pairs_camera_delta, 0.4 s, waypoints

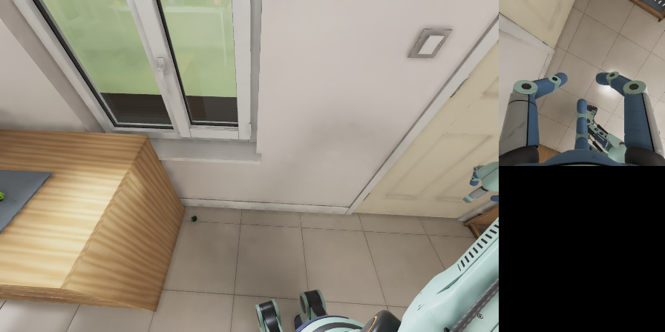R 700 82 613, 34 48 80, -8 87 -49, 51, tips 0 -34 146, 29 16 147, -29 17 147. Base. Head -12 50. Camera 1444, 0 -64 -77

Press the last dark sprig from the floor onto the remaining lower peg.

position x=+0 y=+63 z=+78 thumb thumb_x=+0 thumb_y=+0 thumb_z=+0 index index_x=-1 index_y=+0 index_z=+0 middle middle_x=+0 middle_y=+0 middle_z=+0 | base forward=+0 left=+0 turn_left=+0.0
